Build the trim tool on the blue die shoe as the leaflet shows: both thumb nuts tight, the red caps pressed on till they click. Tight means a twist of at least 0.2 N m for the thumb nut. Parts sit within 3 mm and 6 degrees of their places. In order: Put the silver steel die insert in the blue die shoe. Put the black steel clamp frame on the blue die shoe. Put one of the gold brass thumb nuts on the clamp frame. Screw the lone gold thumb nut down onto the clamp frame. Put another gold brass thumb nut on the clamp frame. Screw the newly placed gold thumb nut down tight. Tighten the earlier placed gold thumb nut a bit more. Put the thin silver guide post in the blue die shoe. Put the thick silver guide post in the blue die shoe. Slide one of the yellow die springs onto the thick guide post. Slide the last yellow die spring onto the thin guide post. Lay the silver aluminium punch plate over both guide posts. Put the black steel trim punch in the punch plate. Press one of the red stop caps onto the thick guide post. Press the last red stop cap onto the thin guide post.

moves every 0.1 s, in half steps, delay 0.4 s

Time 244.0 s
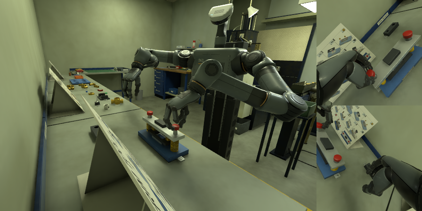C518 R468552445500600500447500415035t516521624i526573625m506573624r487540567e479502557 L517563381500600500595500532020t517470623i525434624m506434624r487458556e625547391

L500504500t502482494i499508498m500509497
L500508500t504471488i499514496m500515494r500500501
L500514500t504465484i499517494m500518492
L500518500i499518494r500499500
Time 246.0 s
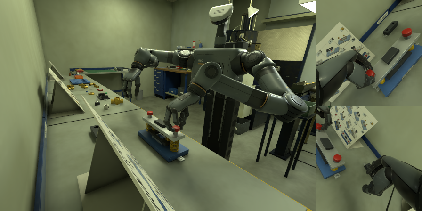C518 R468552445500600500447500415035t516521624i526573625m506573624r487540567e479502557 L517564381500600499595500532020t517471623i525435624m506434624r486457556e626548391

Lt500506500i500495500m500496500r500501505
Li500499500m500500501r500501505
Lm500502500r500501505
Lr500501504
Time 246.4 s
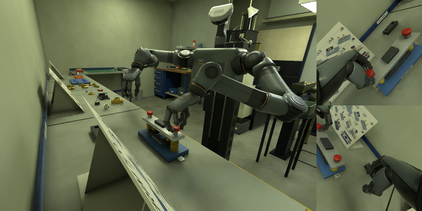C518 R468552445500600500447500415035t516521624i526573625m506573624r487540567e479502557 L518565381500600500595500532026t517473623i526431624m506430624r486457557e626548391

Lr500501503
hold
hold
hold
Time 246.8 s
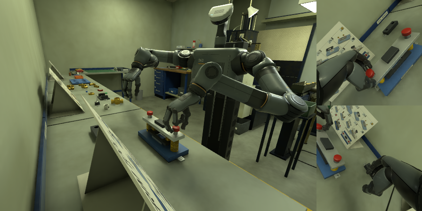C518 R468552445500600500447500415035t516521624i526573625m506573624r487540567e479502557 L518565381500600500595500532035t516479623i526427624m506427625r487459564e626548391

L501492499
L503482497
L513468493500498500500
L525454485500494500500
L540440476500492500500
L552430468500490500500
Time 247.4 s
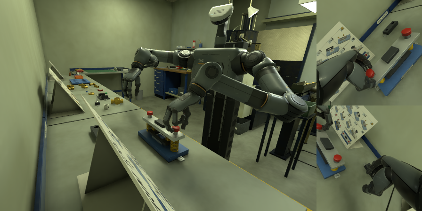C518 R468552445500600500447500415035t516521624i526573625m506573624r487540567e479502557 L518564381500600500595500532035t516479623i526427624m506428624r487460566e626547391

L561428462500488500500
L562428461501488499500
L556438464501488499500
L546448470500490500500
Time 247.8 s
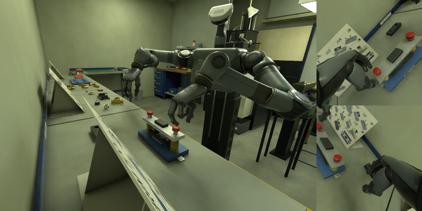C518 R468552445500600500447500415035t516521624i526573625m506573624r487540567e479502557 L523555378500600500594500535035t516479623i526427624m506428624r487460566e628544389

L532464481499494499500
L519478488499496499500
L509490495
hold
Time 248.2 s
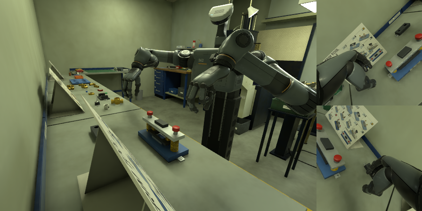C518 R468552445500600500447500415035t516521624i526573625m506573624r487540567e479502557 L536540369500600500590500544035t516479623i526428624m506428624r487460566e635538387

L500500500
hold
hold
hold
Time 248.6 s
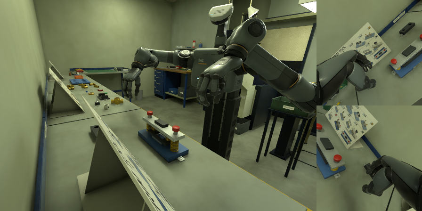C518 R468552445500600500447500415035t516521624i526573625m506573624r487540567e479502557 L541534366500600499588500547035t516479623i526428624m506428624r487460566e638536387

hold
hold
hold
hold
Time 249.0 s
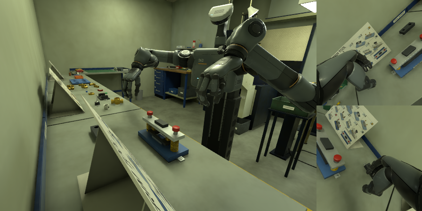C518 R468552445500600500447500415035t516521624i526573625m506573624r487540567e479502557 L541534366500600499588500547035t516479623i526428624m506428624r487460566e638536387

hold
hold
hold
hold
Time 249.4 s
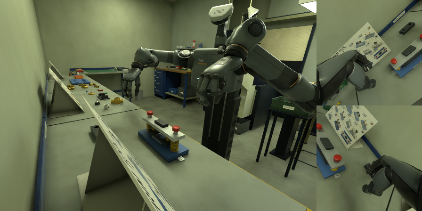C518 R468552445500600500447500415035t516521624i526573625m506573624r487540567e479502557 L541534366500600499588500547035t516479623i526428624m506428624r487460566e638536387

done
